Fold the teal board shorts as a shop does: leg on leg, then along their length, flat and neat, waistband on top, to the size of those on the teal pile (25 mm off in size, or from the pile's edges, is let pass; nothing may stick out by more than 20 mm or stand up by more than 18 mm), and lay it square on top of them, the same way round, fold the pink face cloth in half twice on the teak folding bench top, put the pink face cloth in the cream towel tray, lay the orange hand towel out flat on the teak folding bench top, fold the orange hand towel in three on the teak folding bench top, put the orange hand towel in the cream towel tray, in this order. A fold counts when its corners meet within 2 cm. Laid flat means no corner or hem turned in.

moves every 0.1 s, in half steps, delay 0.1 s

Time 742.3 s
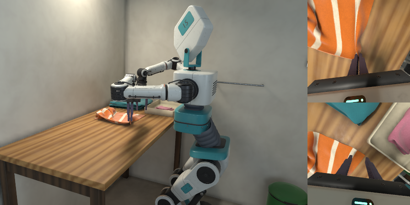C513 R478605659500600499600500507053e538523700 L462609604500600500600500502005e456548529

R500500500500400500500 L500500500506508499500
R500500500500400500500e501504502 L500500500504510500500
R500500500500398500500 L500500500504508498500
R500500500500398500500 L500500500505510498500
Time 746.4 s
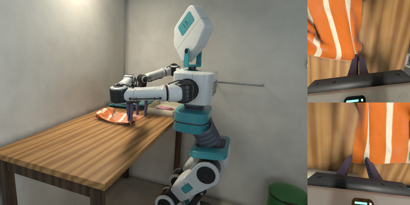C513 R477616659499600500407500538048e537535702 L462609604502599510598500483005e456550522

hold
R502504499499500498495
R502506499
R502506499500500500495
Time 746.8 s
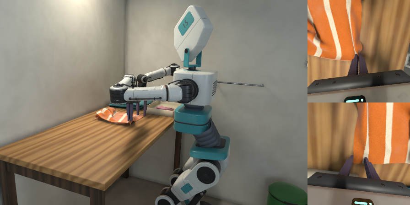C513 R477616659500600500407500538043e537535702 L462609604502599510598500483005e456550522

hold
R503506501499500498494
hold
R503506501499500498495
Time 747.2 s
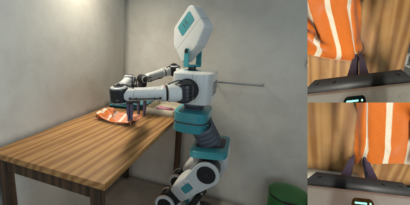C513 R477616659500600499407500538033e537535702 L462609604502599510598500483005e456550522

hold
R503506501500500500495
hold
R502506499499500498494
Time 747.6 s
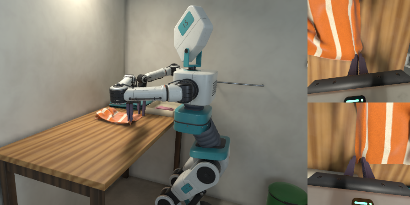C513 R478616659499600499407499537024e537535703 L462609604502599510598500483005e456550522

hold
R503506501502500499494
hold
R503508501499500498493
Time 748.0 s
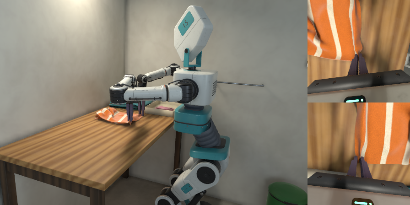C513 R478616659499600500407500538013e537535702 L462609604502599510598500483005e456550522

R502506499499500498493
hold
hold
hold
R503506501499500498490
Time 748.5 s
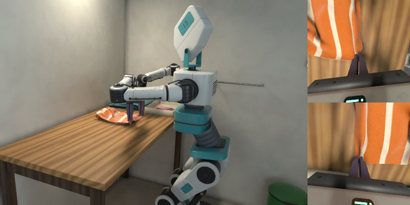C513 R477616659500600500407500538006e537535702 L462609604502599510598500483005e456550522

hold
hold
R503506501500500500500
hold
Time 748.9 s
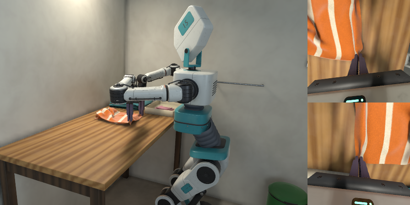C513 R477616659500600499407500538005e537535702 L462609604502599510598500483005e456550522

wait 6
R503504501
R503502501
R501498502
R500494500
R500490500
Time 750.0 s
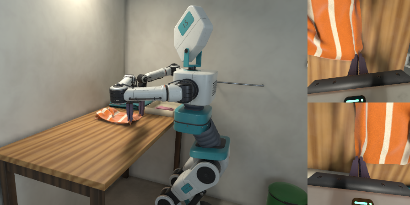C513 R478616659500600499407500538005e538535703 L462609604502599510598500483005e456550522

R500486500
R500486500
R500486500
R500490500
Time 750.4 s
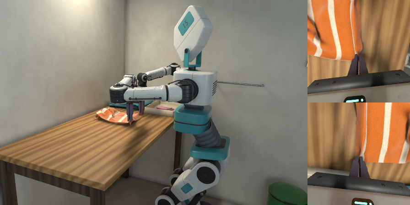C513 R478613659500600500407500538004e538534703 L462609604502599510598500483005e456550522

hold
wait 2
R500498500 L500498500
R500488500e499486498 L500488500e499488498
R500474500e499474498 L500472500e499474498
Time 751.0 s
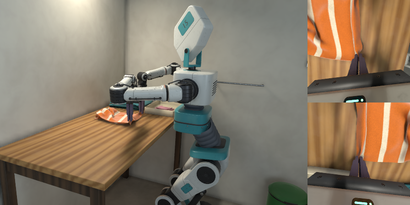C513 R478612659500600499407500538004e538533703 L462609604502599510598500483005e456550522

R500460500e500466500 L500460500e500466500
R500456500e500460500 L500456500e500462500
R500460500e500462500 L501460502e500462500
R500464500e500464500 L500464500e500464500
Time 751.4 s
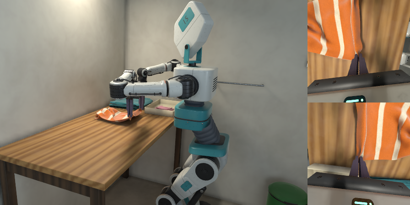C513 R478605659500600500407500537004e538526702 L462602604502599510598500483005e456543522

R500464500e500464500 L500464500e499464498
R500466500e500466500 L500466500e501464497
R500466500e500464500 L500466500e499464498
R500468500e500466500 L500466500e499466498
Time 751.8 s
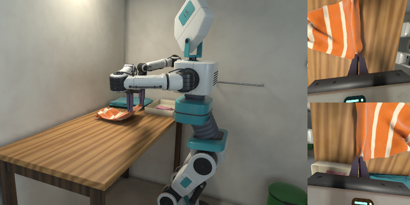C513 R478596659500600500407500537004e538518702 L462593604502599510598500483005e456535522

R502470499e498468501 L500468500e501468497
R502462499e500462500 L500464500e499464498
R500462500e500462500 L500464500e499464498
R500466500e498466501 L500466500e499466498
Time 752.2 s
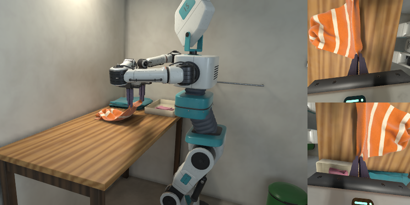C513 R478589659500600500407500538004e538510702 L462586604502599510598500483005e456527522

R500474500e497466499 L500472500e501466497
R500486500 L500486500e500480496
hold
hold
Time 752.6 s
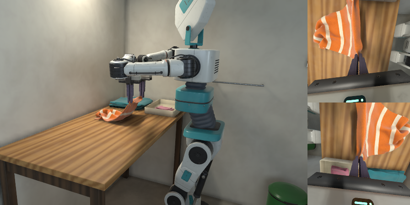C513 R478582659500600500407500538004e538503702 L462579604502599510598500483005e456520522

hold
hold
hold
hold
